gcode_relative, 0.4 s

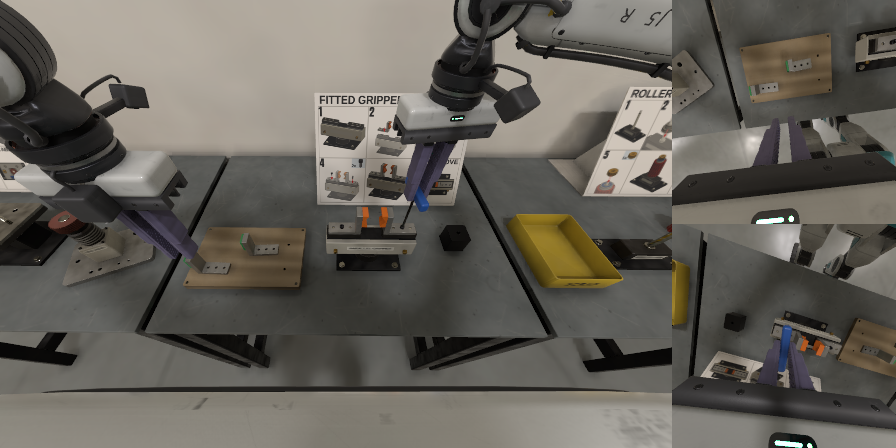R 450 -151 1070, 0 0 -100, -14 99 0, 15. L 334 247 1058, 0 0 -100, -1 -100 0, 16. Base. Head 0 52. Camera 145 0 1363, 62 0 -79, 0 -100 0

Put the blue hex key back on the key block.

T1 G91 G1 X0.0 Y-0.5 Z5.7 A0.0 B0.0 C0.0 S5.2
